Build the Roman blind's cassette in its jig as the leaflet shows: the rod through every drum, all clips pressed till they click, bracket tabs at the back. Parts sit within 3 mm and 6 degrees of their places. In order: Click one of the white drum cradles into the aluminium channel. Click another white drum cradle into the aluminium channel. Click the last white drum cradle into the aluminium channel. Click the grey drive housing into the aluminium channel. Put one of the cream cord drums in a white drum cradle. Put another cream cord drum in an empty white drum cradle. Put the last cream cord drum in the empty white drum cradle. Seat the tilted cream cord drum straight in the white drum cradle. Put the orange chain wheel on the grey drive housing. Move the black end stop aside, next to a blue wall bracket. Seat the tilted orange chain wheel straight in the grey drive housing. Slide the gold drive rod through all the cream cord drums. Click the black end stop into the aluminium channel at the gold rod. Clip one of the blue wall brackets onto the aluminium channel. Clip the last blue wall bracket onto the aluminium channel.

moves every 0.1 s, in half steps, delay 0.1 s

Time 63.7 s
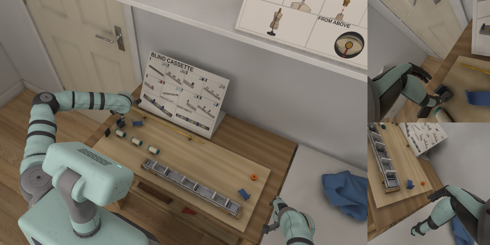C551 R575743347501600499508501600073t513496604i517581607m503583605e551667262 L419757473500600500571499430046t513490605i518432606m504431605e373687426

hold
hold
L499496498
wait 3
L499510498500502500500
L498522497500504500500
L498526497502504499500
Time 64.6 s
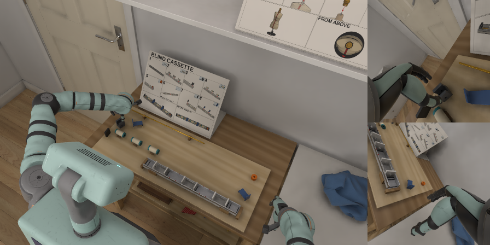C551 R575743347501600499508501600073t513496604i517581607m503583605e551667262 L419760473500600500570499429046t513490605i518432606m504431605e373688426

L498526497
L499520498
L499512498
hold
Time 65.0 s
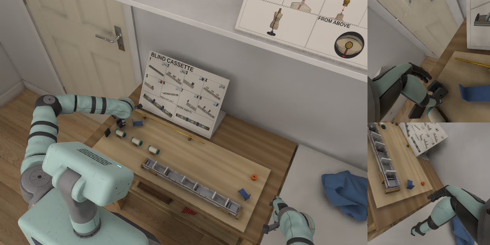C551 R575743347501600499508501600073t513496604i517581607m503583605e551667262 L419764472501600500570500428046t513490605i518432606m504431605e373690426

hold
hold
L497502502t500494500i500506500m500505500
L495506503t500489500i500511500m500511500
L497504502t500488500i500512500m500512500
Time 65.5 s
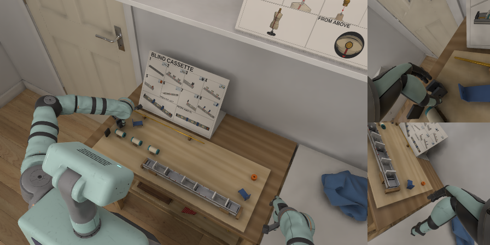C551 R575743347501600499508501600073t513496604i517581607m503583605e551667262 L419766473501600500570500428037t513486605i518437606m504436605e373691426

Lt500489500i500506500m500511500
Lt500496500i500506500m500505500
L498496497t500496499i500505499m500501499
L499486498t501487496i499511497m500503498
